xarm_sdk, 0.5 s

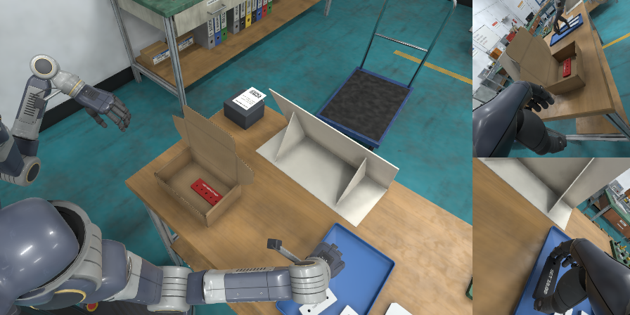R 485 -454 896, 3 0 -100, 100 1 3, 78, tips 15 2 125, 21 95 126, 4 95 125, -12 90 122, -28 91 109. L 359 254 1016, 14 -12 -98, -43 89 -17, 60, tips 15 -9 125, 21 -84 125, 4 -84 126, -12 -85 122, -27 -87 109. Base. Camera 150 -492 1708, 44 43 -79, 69 -72 0
right.set_servo_cartesian([484.8, -454.2, 895.9, 178.5, -0.2, 90.4])
right.set_gripper_position(689)
right.move_thumb(14.9, 2.4, 124.8)
right.move_index(21.1, 94.8, 125.5)
right.move_middle(3.8, 95.5, 125.3)
right.move_ring(-12.3, 90.2, 122.0)
right.move_little(-27.5, 90.6, 108.7)
left.set_servo_cartesian([359.2, 253.9, 1016.0, -170.1, 4.0, -153.5])
left.set_gripper_position(528)
left.move_thumb(14.9, -9.5, 124.7)
left.move_index(21.1, -84.1, 125.5)
left.move_middle(4.4, -84.1, 125.9)
left.move_ring(-12.5, -84.8, 121.5)
left.move_little(-27.3, -87.2, 109.1)
base.move(0.0, 0.0, 0.0)

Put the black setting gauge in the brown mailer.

right.set_servo_cartesian([477.8, -436.8, 910.2, 178.5, -0.2, 90.4])
right.set_gripper_position(558)
right.move_thumb(17.2, 42.2, 119.5)
right.move_index(20.7, 71.7, 125.6)
right.move_middle(3.9, 81.6, 124.5)
right.move_ring(-12.4, 90.3, 122.1)
right.move_little(-27.8, 92.0, 108.6)
left.set_servo_cartesian([358.8, 254.0, 1016.0, -170.1, 4.0, -153.5])
left.set_gripper_position(531)
left.move_thumb(15.0, -9.3, 124.7)
left.move_index(21.1, -84.3, 125.5)
left.move_middle(4.4, -84.3, 125.9)
left.move_ring(-12.4, -85.2, 121.5)
left.move_little(-27.3, -87.4, 109.1)
